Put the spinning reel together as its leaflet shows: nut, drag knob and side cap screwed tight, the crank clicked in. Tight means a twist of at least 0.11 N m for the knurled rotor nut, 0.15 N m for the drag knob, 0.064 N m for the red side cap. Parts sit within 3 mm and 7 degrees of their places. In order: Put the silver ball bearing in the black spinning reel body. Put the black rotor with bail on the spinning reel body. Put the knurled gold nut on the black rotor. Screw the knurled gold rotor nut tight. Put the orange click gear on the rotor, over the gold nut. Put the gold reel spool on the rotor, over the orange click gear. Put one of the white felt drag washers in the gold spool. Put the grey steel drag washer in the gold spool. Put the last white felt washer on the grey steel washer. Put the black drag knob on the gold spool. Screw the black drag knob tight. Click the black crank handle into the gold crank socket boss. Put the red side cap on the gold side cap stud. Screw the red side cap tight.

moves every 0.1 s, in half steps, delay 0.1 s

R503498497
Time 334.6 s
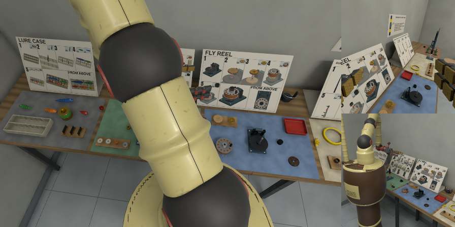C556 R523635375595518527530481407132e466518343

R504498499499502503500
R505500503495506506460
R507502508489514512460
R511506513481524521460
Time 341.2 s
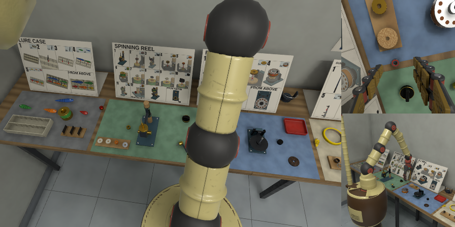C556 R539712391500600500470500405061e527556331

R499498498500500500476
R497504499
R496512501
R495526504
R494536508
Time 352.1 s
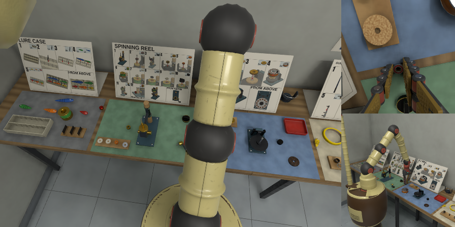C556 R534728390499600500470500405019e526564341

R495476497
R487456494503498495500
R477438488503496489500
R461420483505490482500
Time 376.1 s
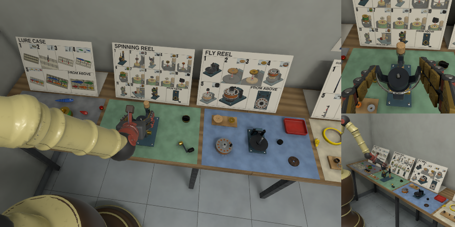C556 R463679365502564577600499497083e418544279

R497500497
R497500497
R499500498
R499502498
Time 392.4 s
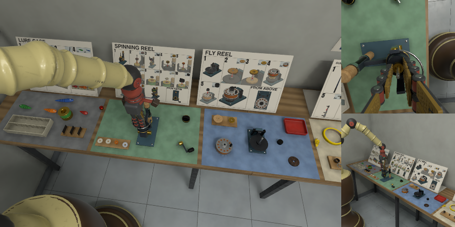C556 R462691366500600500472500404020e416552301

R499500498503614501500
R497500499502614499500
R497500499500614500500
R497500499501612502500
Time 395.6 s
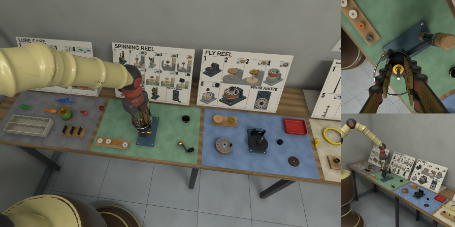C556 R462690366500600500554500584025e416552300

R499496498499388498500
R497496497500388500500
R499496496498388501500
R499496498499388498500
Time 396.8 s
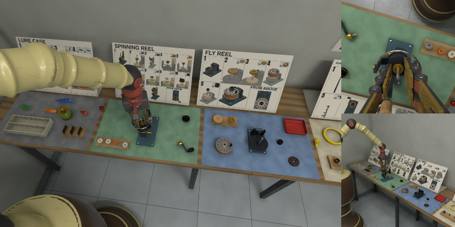C556 R462691366500600500404500471025e416553300

R499496498500386500500
R499496496500386500500
R497496497499388498500
R497496497499388498486
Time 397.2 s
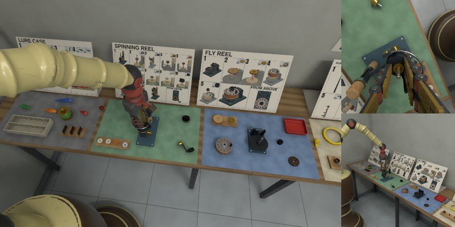C556 R462691366500600500456500410025e416553300

R497496499500388500500
R499496498500394500500
R499498498500422500500
R499496498500454500500
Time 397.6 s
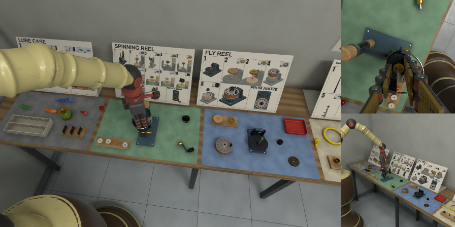C556 R462691366500600500534500406023e416553300

R499496498500480500500
Re506490511
hold
hold
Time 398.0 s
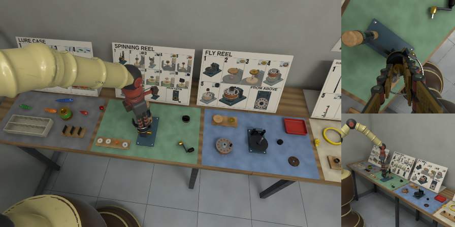C556 R462691366500600500553500415020e416553300

R499496498502512499500
R499496498502528499500
R499496498500562500500
R499496498500594500500
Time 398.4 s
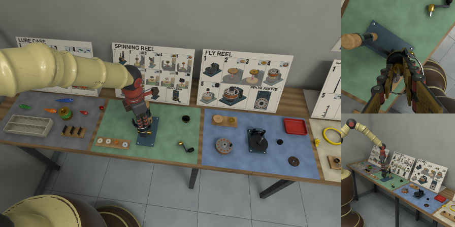C556 R462691366500600500545500411020e416553300

R499496498500610500500
R497496499502612499500
R497496499502612499500
R497496499500612500500
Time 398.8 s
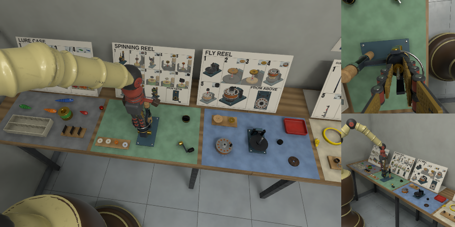C556 R462691366500600500474500404020e416553300

R497496497501612502500
R497496497503612501500
R497496497503612501500
R497498497501612502500
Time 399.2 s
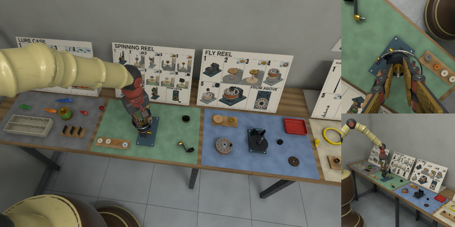C556 R462691366500600500412500453020e416553300

R497498499501612502500
R497498499500614500500
R497498499501614502500
R497498499503612501500
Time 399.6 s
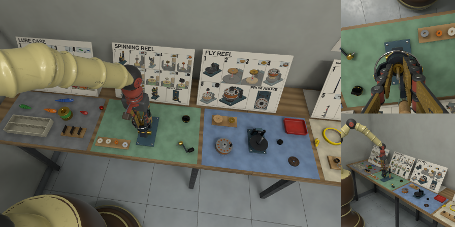C556 R462691366500600500405500532020e416553300

R497498499503612501500
R497498499503612501500
R497498499503612501500
R497498499503612501500
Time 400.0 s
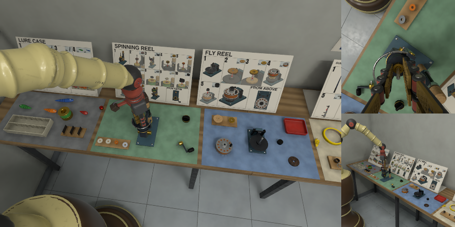C556 R462691366500600500458500591020e416553300

R497498499503612501500
R497498499500614500500
R497498499500614500500
R497498499503612501500
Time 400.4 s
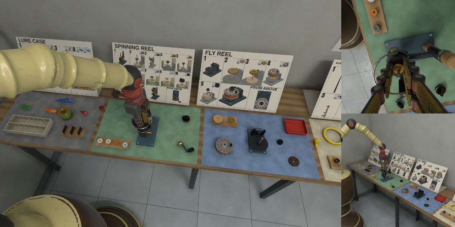C556 R462691366500600500538500593020e416553300

R497498499503612501500
R497498499502612499514
R497498499500612500505
R497498499502606499500
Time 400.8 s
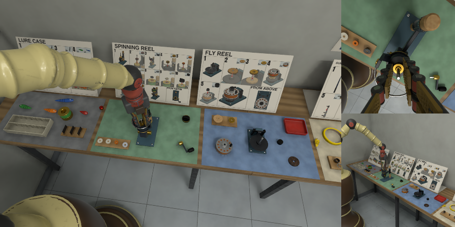C556 R462691366500600500593500536020e416553300

R497496499502580499500
R499494498500544500500
R499492498500508500500
R499494498500478500500
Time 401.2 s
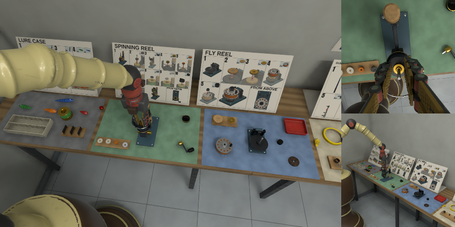C556 R462691366500600500598500479025e415553300

R499496496500440500500
R499496496500408500500
R499496498500390500500
R497496499500388500500
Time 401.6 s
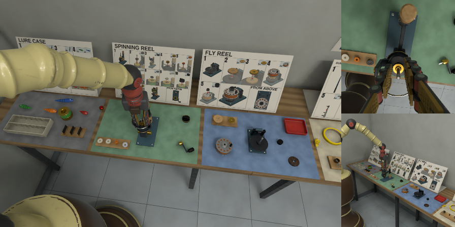C556 R462690366500600500599500517025e415553299

R497498497500388500500
R499496496499388498500
R499496498499388498500
R499496498500388500500
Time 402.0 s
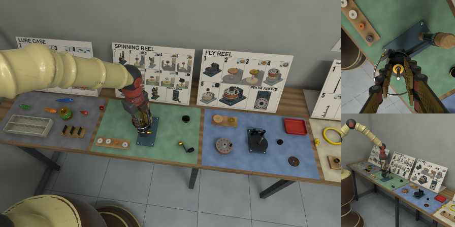C556 R462690366500600500555500583025e415553299

R499496498500386500500
R499496496500386500500
R497496497499388498500
R497496499499388498500
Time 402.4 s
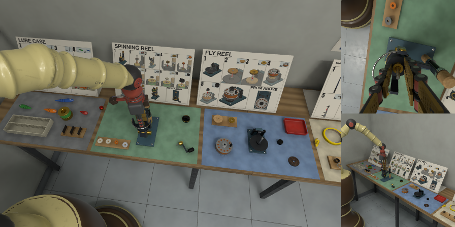C556 R462690366500600500476500597025e415553299

R497496499500388500500
R499496498500388500500
R499496498499388498500
R499496498499388498500
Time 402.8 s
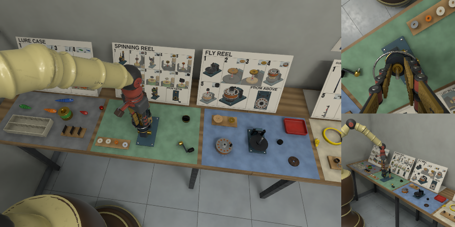C556 R462690366500600500413499550025e415553299

R499496498500388500500
R499498496500388500500
R499498496499388498500
R497496499499388498500
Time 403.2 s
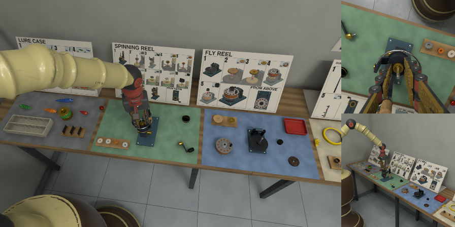C556 R462690366499600500404500471025e415554299

R497496499499388498500
R497496499500388500500
R499496496500388500500
R499496498500388500486
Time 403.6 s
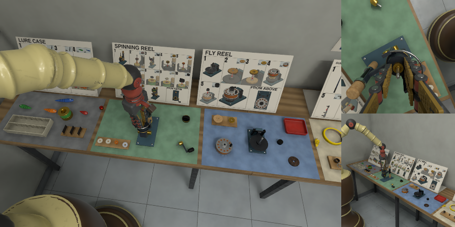C556 R462690366500600500456500410025e415554299

R499496498499388498500
R497496499499392498500
R497496497500420500500
R499498496500454500500
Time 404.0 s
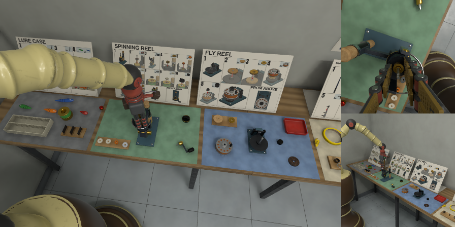C556 R462690366500600500534500406025e415554299

R499496498500480500500
R499496498
hold
hold
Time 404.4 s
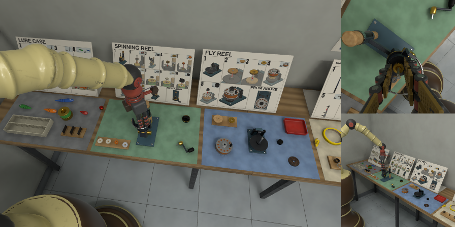C556 R462690366500600500553500415023e415554299

hold
hold
R497496499500512500500
R497496497500530500500
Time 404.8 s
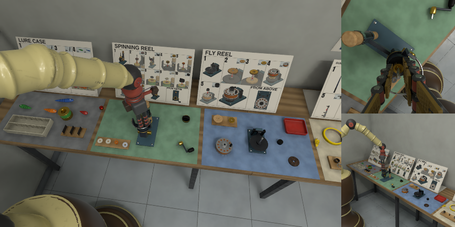C556 R462690366500600500553500415019e415554299

R497496497502562499500
R497496497502592499500
R497496497501608502500
R497496499501612502500
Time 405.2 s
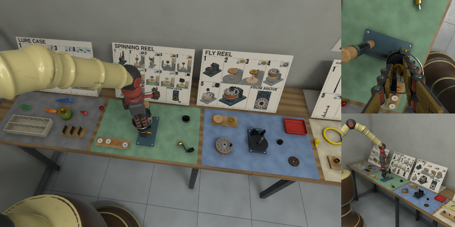C556 R462690366501600500514500401019e415553299

R497498497501614502500
R497498497501614502500
R497498499501612502500
R497498499501612502500
